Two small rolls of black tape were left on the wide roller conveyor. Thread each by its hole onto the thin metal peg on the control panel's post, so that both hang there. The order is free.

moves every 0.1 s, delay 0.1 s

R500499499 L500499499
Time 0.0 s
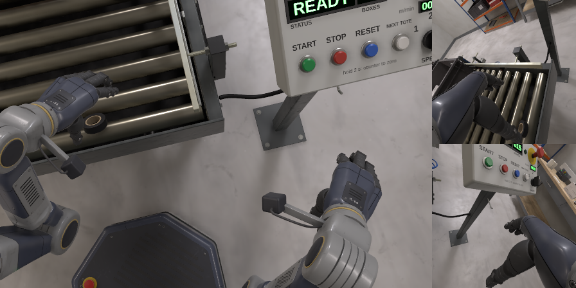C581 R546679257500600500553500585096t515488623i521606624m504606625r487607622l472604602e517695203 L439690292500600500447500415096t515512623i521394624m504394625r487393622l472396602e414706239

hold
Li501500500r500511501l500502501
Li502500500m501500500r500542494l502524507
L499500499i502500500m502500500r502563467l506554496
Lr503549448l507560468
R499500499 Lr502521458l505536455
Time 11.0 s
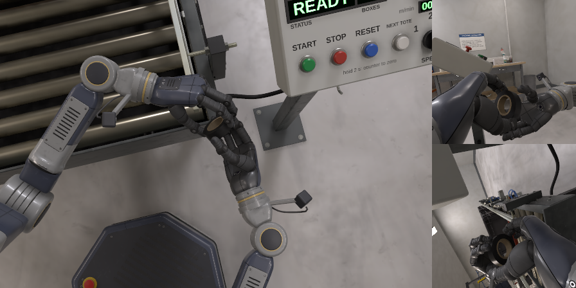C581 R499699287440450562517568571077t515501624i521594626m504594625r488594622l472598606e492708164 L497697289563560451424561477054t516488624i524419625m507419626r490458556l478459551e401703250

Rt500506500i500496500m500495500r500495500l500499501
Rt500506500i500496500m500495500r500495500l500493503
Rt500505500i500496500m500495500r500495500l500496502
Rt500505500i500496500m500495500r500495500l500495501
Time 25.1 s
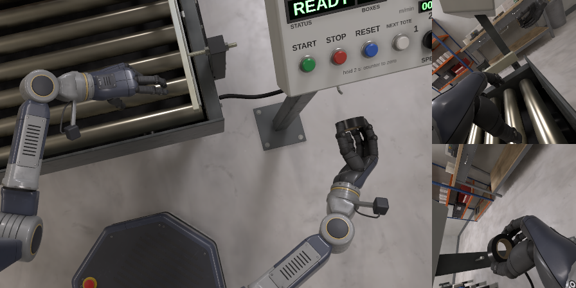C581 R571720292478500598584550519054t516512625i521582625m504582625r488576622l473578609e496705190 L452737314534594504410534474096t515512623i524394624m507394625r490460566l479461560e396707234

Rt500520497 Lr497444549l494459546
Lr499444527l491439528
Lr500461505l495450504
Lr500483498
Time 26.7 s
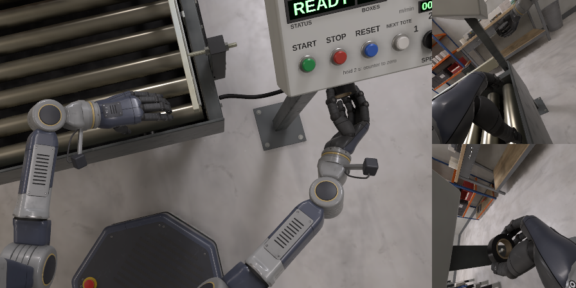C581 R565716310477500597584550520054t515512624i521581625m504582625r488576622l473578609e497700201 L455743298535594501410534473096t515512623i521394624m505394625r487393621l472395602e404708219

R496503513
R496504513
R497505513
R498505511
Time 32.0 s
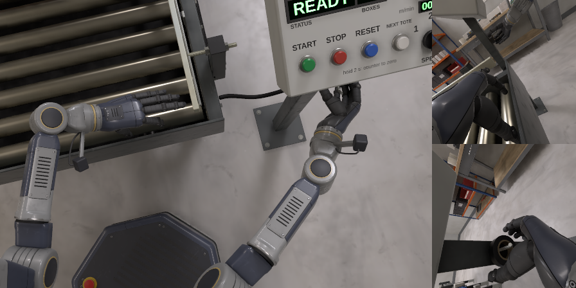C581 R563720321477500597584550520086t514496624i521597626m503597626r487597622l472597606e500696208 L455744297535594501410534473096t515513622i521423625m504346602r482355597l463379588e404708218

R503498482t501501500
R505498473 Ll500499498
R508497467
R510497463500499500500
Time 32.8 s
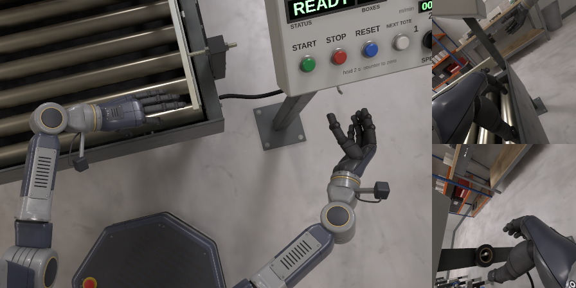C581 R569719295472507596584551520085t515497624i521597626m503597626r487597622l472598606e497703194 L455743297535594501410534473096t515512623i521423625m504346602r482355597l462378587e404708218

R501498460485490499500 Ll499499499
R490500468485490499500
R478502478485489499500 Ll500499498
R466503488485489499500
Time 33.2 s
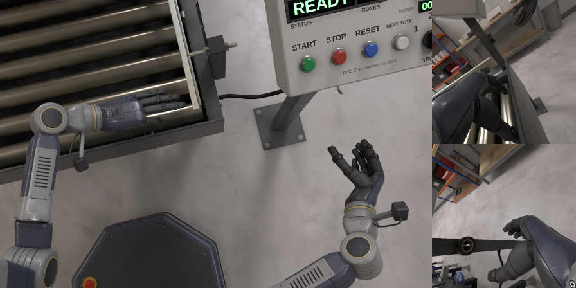C581 R567719278460528587581555520085t515497624i521597626m503598626r487597622l472598606e499705189 L455743297535594501410534473096t515513623i521423625m504346602r482355597l462377586e404708218

R457505496485489499500
R452505501486489499500 L499505498l500499499
R450504501486489499500 L500514496
R451504500485490499500 L500519496
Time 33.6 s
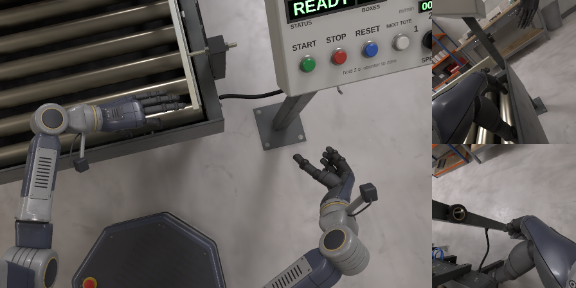C581 R548723276448547571579558520085t515497624i521597626m503598626r487597622l472598606e496706185 L455745297535594501410534473096t515513623i521423625m504346602r482355597l462378587e404708217

R453505500485490499500 L500519497l499499499
R452505500485489500500 L501518497l499499498
R451505500485489500500 L501516497
R451505504486490499500 L500514499
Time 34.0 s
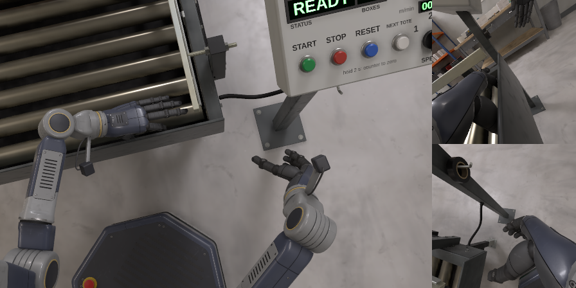C581 R529725275440560553577561518085t515497624i521597626m503598626r487597622l472598606e494706184 L456753296535594500410534473096t515513623i521423625m504346602r482355597l462377586e405708216

R453504511487491499500e493494520 L500513499l500499498
R460504519489492499500 L500512498500499500500l500499498
R468503527492494500500 L499511498
R478503531496497500500 L500510499l499499499
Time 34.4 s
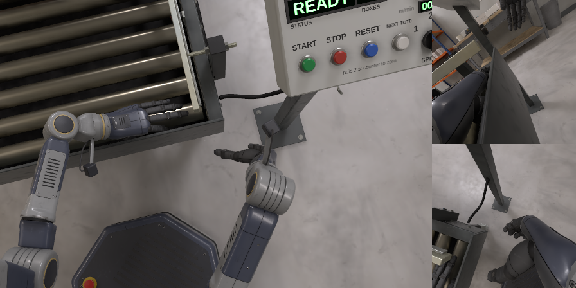C581 R507728281435570530575564516085t515497624i521597626m503598626r487597622l472598606e492704192 L456760296535594500410534472096t515513623i521423625m504346602r482355597l463379588e404708217

R486503533499499500500 L500510499
R491502529 L500507498
R494501523500500500500 Ll500499498
R496500513
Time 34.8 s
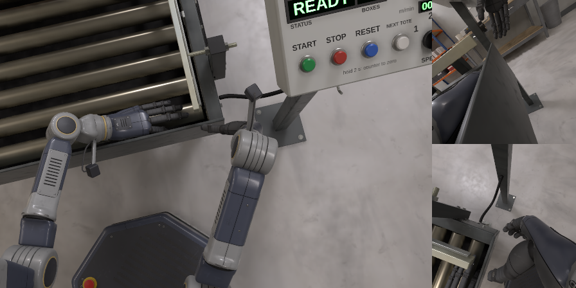C581 R501730295434570526575565515085t515497624i521597626m503598626r487597622l472598606e491699204 L455763296535594500410534472096t515512623i521423625m504346602r482355597l462378587e404708218

R499500504
Ll500499499
hold
R500499499
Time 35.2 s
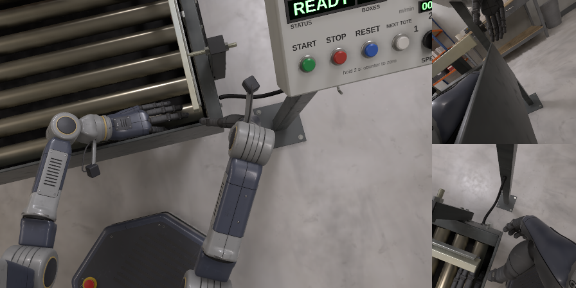C581 R500730297434570526575564515085t515497624i521597626m503598626r487597622l472598606e491697206 L455763296535594500410534472096t515512623i521423625m504346602r482355597l463379588e404708218

L501499499502500500500l499499499
L502499500505500501500l499499499
L502498500506499501500
L502498500506499501500l500499498
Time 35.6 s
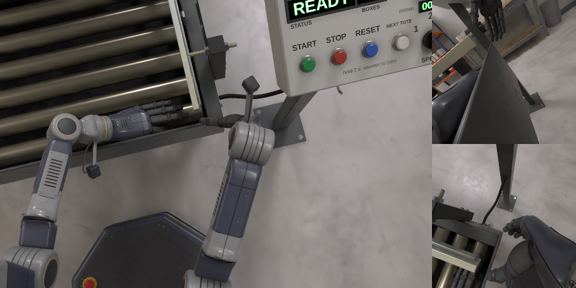C581 R500730297434570526575564515085t515497624i521597626m503598626r487597622l472598606e491697206 L456763296534594503410534474096t515513623i521423625m504346602r482355597l462377586e404708217

L502498499505499501500
hold
L502499498l500499499
hold
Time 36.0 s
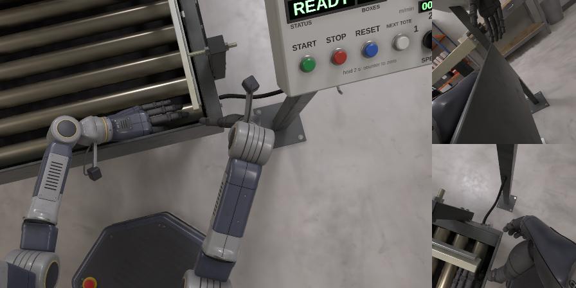C581 R500730298434570526575564515085t515497624i521597626m503598626r487597622l472598606e491697206 L456763297534594507410535474096t517513622i521423625m504346602r482355597l463379588e405708216

hold
L503499498l499499499
L504499498t499499500l499499498
L505499498
L505499499
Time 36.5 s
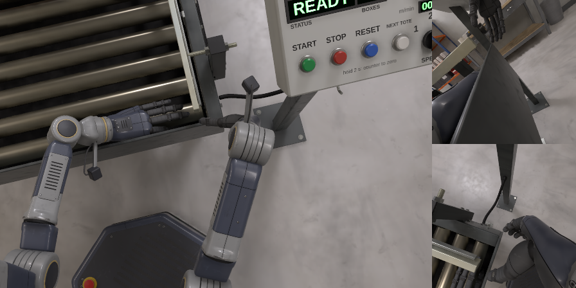C581 R500730297434570527575564515085t515497624i521597626m503598626r487597622l472598606e491697206 L456763297535594507410535474096t517514622i521423625m504346602r482355597l462377586e405708216

L505499499l500499498
Lt498498501l500499498
L502499498501500501500t498499501
Ll500499499
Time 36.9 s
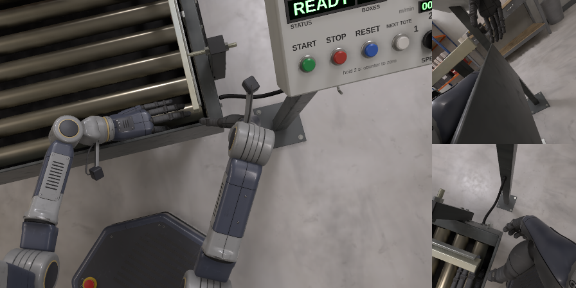C581 R500730297434570527575564515085t515497624i521597626m503598626r487597622l472598606e491697206 L457763297534594507410535474096t518514622i521423625m504346602r482355597l463379588e405708216

hold
Li500502500
Li502503500l499499499
L502499497501499501500l499499499
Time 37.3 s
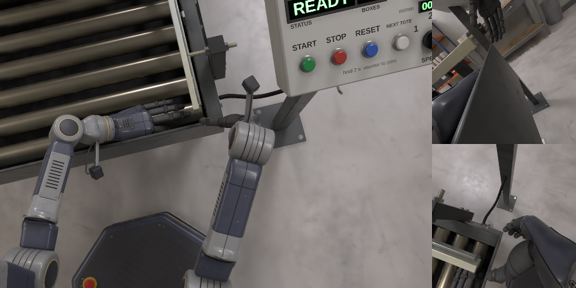C581 R500730298434570527575564515085t515497624i521597626m503598626r487597622l472598606e491697206 L457763297535594507410535475096t516514622i522424625m504346602r482355597l463378587e405708216

Li501502500
Li500502500l500499498
Li500502500
Li500502500
Li500502500l499499499
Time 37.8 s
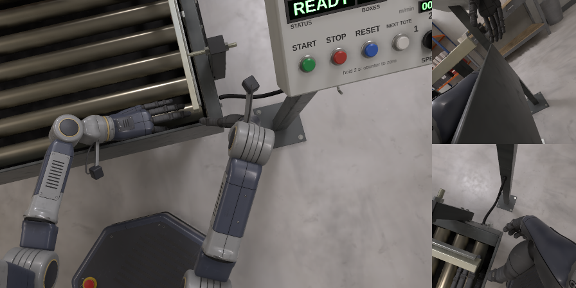C581 R500730298434570526575564515085t515497624i521597626m503598626r487597622l472598606e491697206 L457763297534594506410535474096t516514622i523427625m504346602r482355597l462378587e405708216

Li499502500l499499499
Li499502500
Li500502500l500499498
Li500502500
Li499501500
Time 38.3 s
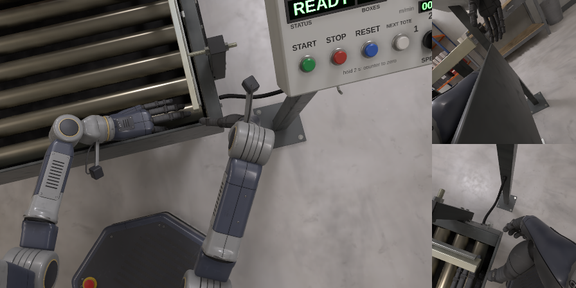C581 R500730298434570526575564515085t515497624i521597626m503598626r487597622l472598606e491697206 L457763297534594506410535474096t516514622i522431625m504346602r482355597l462378587e405708217

Li500502500l500499499
Li500502500
Li500502500
Li500502500l499499499
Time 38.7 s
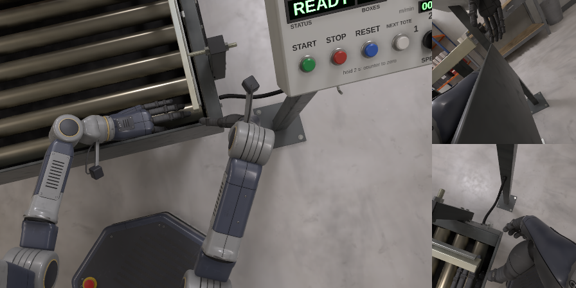C581 R500730298434570526575564515085t515497624i521597626m503598626r487597622l472598606e491697206 L457763297534594506410535474096t516514622i522434625m504346602r482355597l462378587e404708217

Li500502500l499499499
Li500503500
Li500503500l500499498
Li500503500
Li499504499
Li499504499l500499499
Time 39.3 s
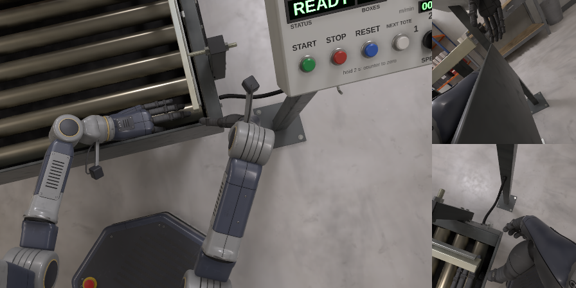C581 R500730298434570526575564515085t515497624i521597626m503598626r487597622l472598606e491697206 L457763297534594506410535474096t516514622i522437625m504346602r482355597l462378586e404708217

Li500504499
Li500503499
Li500502500l499499499
Li500503499l499499498
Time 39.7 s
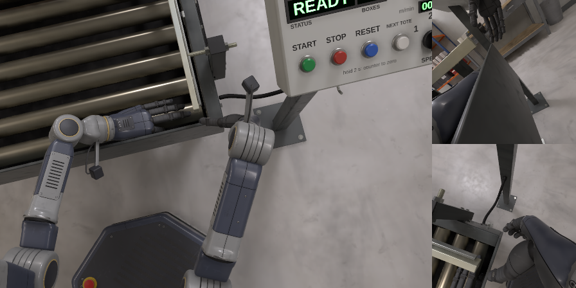C581 R500730298434570526575564515085t515497624i521597626m503598626r487597622l472598606e491697206 L457763297534594506410535474096t516514622i522443624m504346602r482355597l462377586e404708217

Li500503499
Li500504499
Ll500499498
Li499503499l500499498
Li499504499
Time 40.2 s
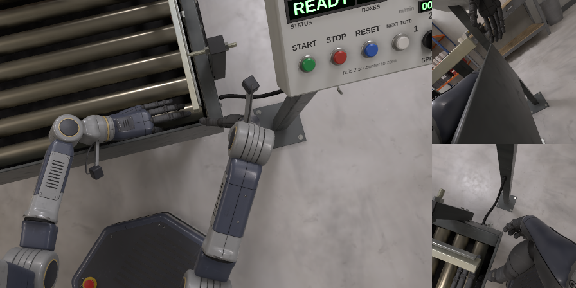C581 R500730298434570526575564515085t515497624i521597626m503598626r487597622l472598606e491697206 L457763297534594506410535474096t516514622i522447623m504346602r482355597l462378587e404708217

Ll500499499
Li500503499
Li500502499
Ll499499499
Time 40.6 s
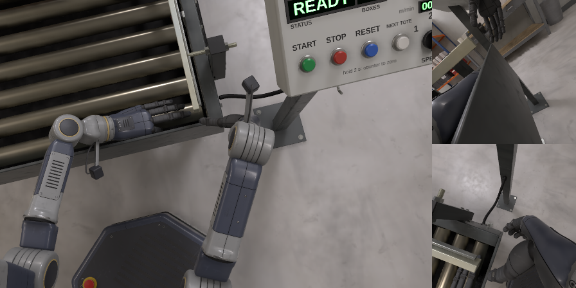C581 R500730298434570526575564515085t515497624i521597626m503598626r487597622l472598606e491697206 L457763297534594506410535474096t516514622i521451622m504346602r482355597l463379588e404708217

Ll499499499
hold
Li500499501l500499498
Li500495502
hold
Ll499499499
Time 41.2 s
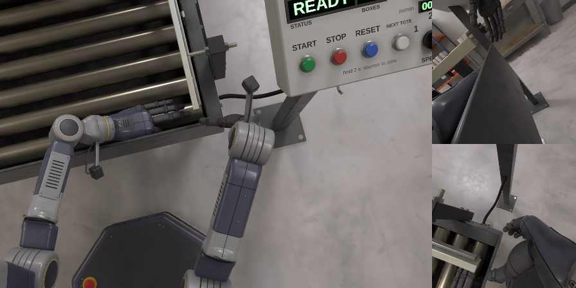C581 R500730298434570526575564515085t515497624i521597626m503598626r487597622l472598606e491697206 L457763297534594506410535474096t516514622i521449623m504346602r482355597l463378587e404708217

Li500496501l499499499
Li500496501
Li500496501l500499498
Li500496501
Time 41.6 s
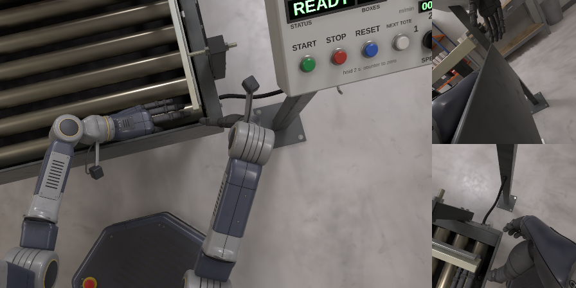C581 R500730298434570526575564515085t515497624i521597626m503598626r487597622l472598606e491697206 L457763297534594506410535474096t516514622i521445624m504346602r482355597l462378587e404708217

Li500496501
Li500496501l500499499
hold
hold
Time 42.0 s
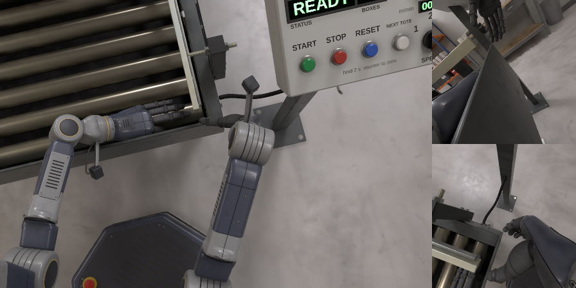C581 R500730298434570526575564515085t515497624i521597626m503598626r487597622l472598606e491697206 L457763297534594506410535474096t516514622i521439625m504346602r482355597l463378588e404708217

L502500497l499498498
L502502497
L502502497l499498498
hold
Ll499498498
hold
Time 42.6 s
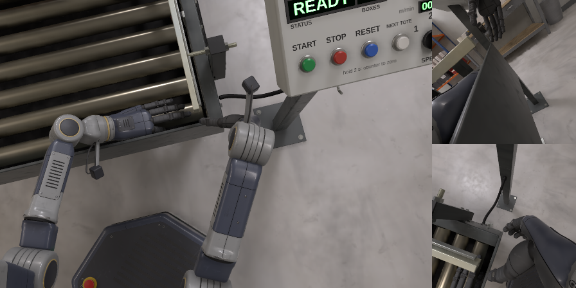C581 R500730297434570526575564515085t515497624i521597626m503598626r487597622l472598606e491697206 L457763297534594506410534474096t516514622i521439625m504346602r482355597l461376584e404708217

L502501497l500499498
L502502497
L502503497
L502503497l499498498
hold
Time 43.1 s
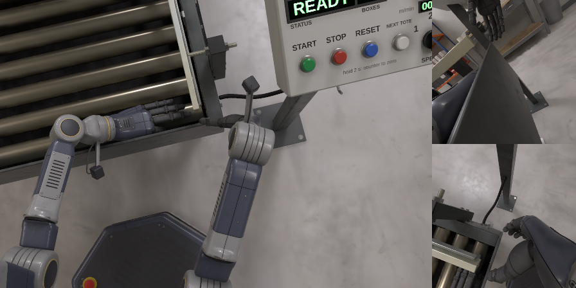C581 R500730297434570527575564515085t515497624i521597626m503598626r487597622l472598606e491697206 L457764297534594506410534474096t517514622i521439625m504346602r482355597l462377585e404708217

hold
Li501503500
Li500507498
Li500507498l500501501
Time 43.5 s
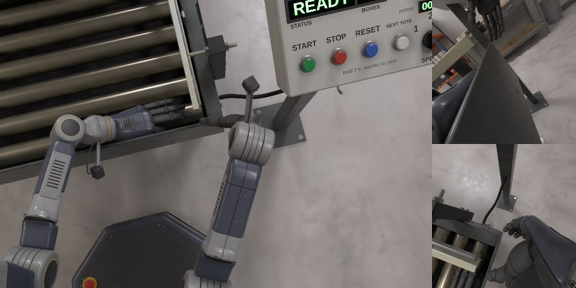C581 R500730297434570527575564515085t515497624i521597626m503598626r487597622l472598606e491697206 L457764297534594506410534474096t517514622i521439626m504346602r482355597l461375583e404708217

Li500507497
Li500507497l501501501
Li499507497l501501501
Li499507497
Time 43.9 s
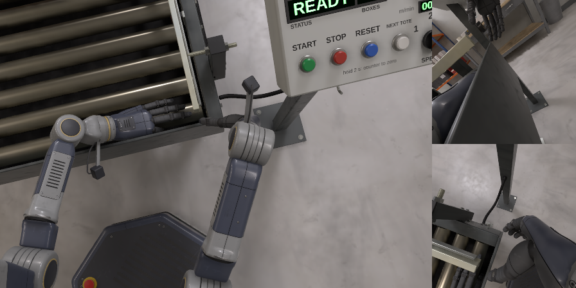C581 R500730297434570527575564515085t515497624i521597626m503598626r487597622l472598606e491697206 L457764297534594506410534474096t517514622i521447623m504346602r482355597l461376584e404708217

L501501497i499507496
hold
Li500507496
hold
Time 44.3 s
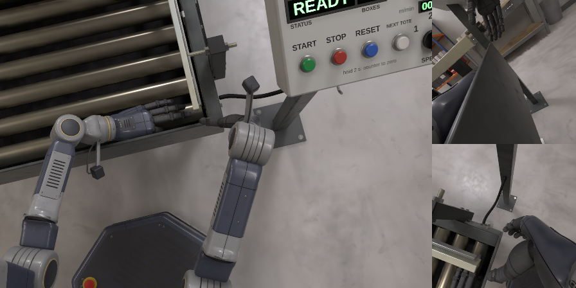C581 R500730297434570527575564515085t515497624i521597626m503598626r487597622l472598606e491697206 L457764297534594506410534474096t516516622i520452620m504346602r482355597l462377585e404708217

Li500505498
hold
hold
hold
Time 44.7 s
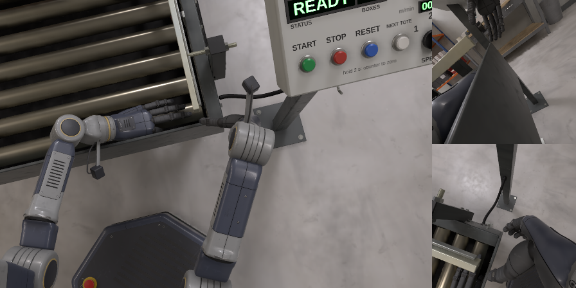C581 R500730297434570527575564515085t515497624i521597626m503598626r487597622l472598606e491697206 L457764297534594506410534474096t516516622i521453620m504346602r482355597l462377585e404708217

hold
hold
hold
hold
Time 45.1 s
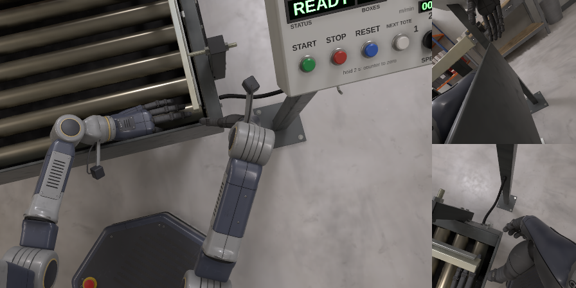C581 R500730297434570527575564515085t515497624i521597626m503598626r487597622l472598606e491697206 L457764297534594506410534474096t516516622i521453620m504346602r482355597l462377585e404708217

hold
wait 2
L501500497501499500500
L501499497500499500500
L501499497499499499500
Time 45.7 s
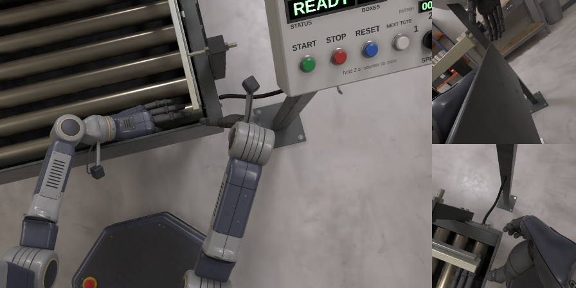C581 R500730297434570526575564515085t515497624i521597626m503598626r487597622l472598606e491697206 L457764297534594506410534474096t516516622i521453620m504346602r482355597l462377585e404708217

L500498497498499499500
L500498497496499498500
L500498497494499498500i500501500
L500498498494500498500t501498501i500501500
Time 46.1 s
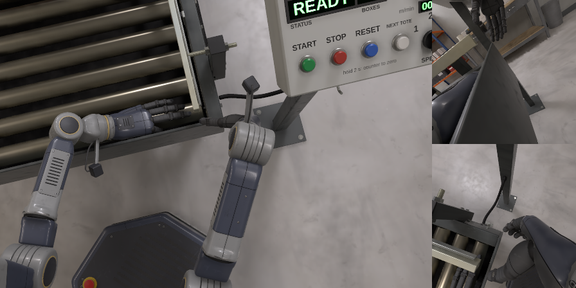C581 R500730297434570527575564515085t515497624i521597626m503598626r487597622l472598606e491697206 L457764296536593501410535472096t515516621i521454620m504346602r482355597l462377585e404708218

L500498498495500498500t501499500i499502499
L500499499
Li499503499
Lt501500500i500502499
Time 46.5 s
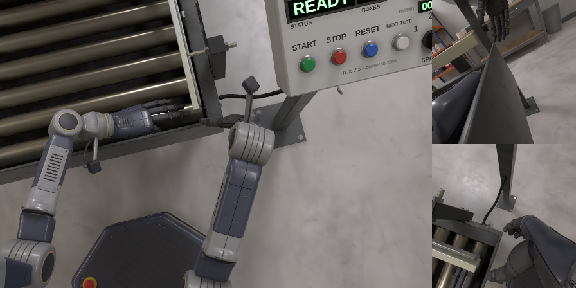C581 R500730297434570527575564515085t515497624i521597626m503598626r487597622l472598606e491697206 L457763296538592494411535469096t516516621i520455619m504346602r482355597l462377585e402708221

Lt502500501i500501500
Lt500499500i500494503
Lt500499500i499494502
hold
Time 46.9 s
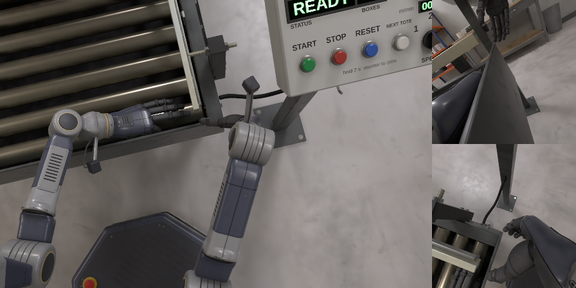C581 R500730297434570527575564515085t515497624i521597626m503598626r487597622l472598606e491697206 L457763296538592494411535469096t516516622i520453621m504346602r482355597l462377585e402708221

Li499496501
Lt500501500i499495502
Li499494502
Li500495501
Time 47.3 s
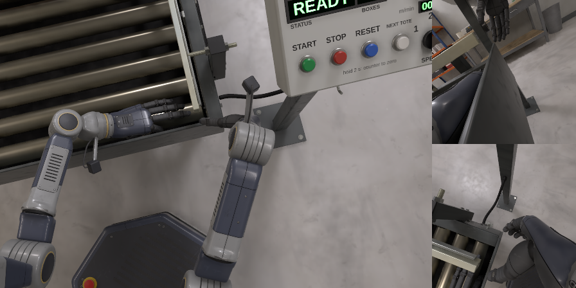C581 R500730297434570527575564515085t515497624i521597626m503598626r487597622l472598606e491697206 L457763296538592494411535469096t516515621i518448622m504346602r482355597l462377585e403708221

Li500496501
Li500495501
Li500495501
Li500495501
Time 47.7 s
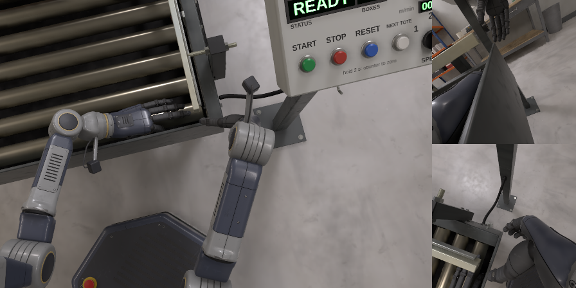C581 R500730297434570527575564515085t515497624i521597626m503598626r487597622l472598606e491697206 L457763296538592494411535469096t516516621i518442624m504346602r482355597l462377585e403708221

Li500495501
Li499495501
Li499495500
L499499498i500496500
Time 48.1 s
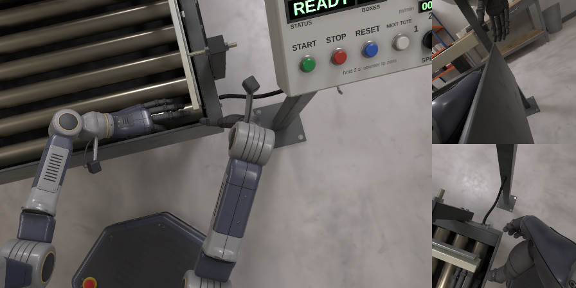C581 R500730297434570527575564515085t515497624i521597626m503598626r487597622l472598606e491697206 L457763296538592494411535469096t516516621i518435625m504346602r482355597l462377585e403708221

L497499498i500497500
L497500498501500500500i500498500
L498502498503500500500
L498504499504500499500
